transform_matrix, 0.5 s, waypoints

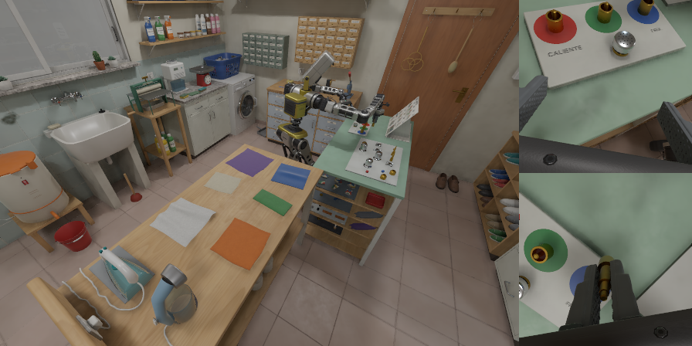R 465 -444 985, 16 -4 -99, -22 -98 1, 12. L 519 -142 952, -11 -77 -63, -99 14 0, 110. Base. Camera -1332 -1322 1797, 44 64 -63, 83 -56 1
right matrix: 0.961 -0.222 0.164 0.465 -0.218 -0.975 -0.044 -0.444 0.170 0.006 -0.985 0.985; gripper: 0.012
left matrix: -0.092 -0.990 -0.111 0.519 -0.623 0.144 -0.769 -0.142 0.777 -0.001 -0.630 0.952; gripper: 0.110
base: 0.000 0.000 0.000

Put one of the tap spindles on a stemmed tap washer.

right matrix: 0.962 0.215 0.170 0.593 0.213 -0.976 0.034 -0.316 0.174 0.004 -0.985 0.977; gripper: 0.009
left matrix: -0.092 -0.990 -0.112 0.519 -0.623 0.145 -0.769 -0.142 0.777 -0.001 -0.630 0.952
